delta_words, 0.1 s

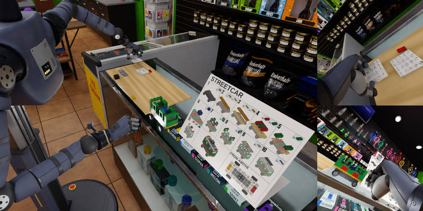R -77 601 697, 77 50 39, 44 -87 23, 0, tips 21 44 80, 18 47 124, 6 43 74, -10 40 66, -22 39 60. L -167 616 1443, 0 100 0, -84 0 -54, 30, tips 16 -16 108, 16 -78 108, 6 -44 66, -10 -41 60, -21 -40 54. Base. Camera 674, 0 58 82, 100 0 0

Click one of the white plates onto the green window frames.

R right 0t500501500i500499500m500500500r500500500l500500500 L up 9 near 1 tipaway 0 close 3t500497500i500501500m500500500r500500500l501500500 B500500500
